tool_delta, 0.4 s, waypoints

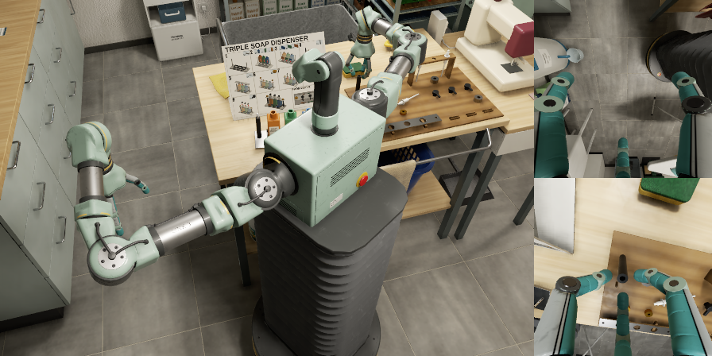R 338 1104 1584, 0 100 0, 100 0 -5, 37, tips 0 -26 147, 23 13 147, -23 13 147. L -431 914 748, 0 100 0, 73 0 69, 142, tips 0 82 147, 71 -41 147, -71 -41 147. Base. Camera 1231, -3 74 67, 100 4 0

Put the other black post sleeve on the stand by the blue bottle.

R500501521500500500501t500500500i501501500m500500500 L500500500 B500499500
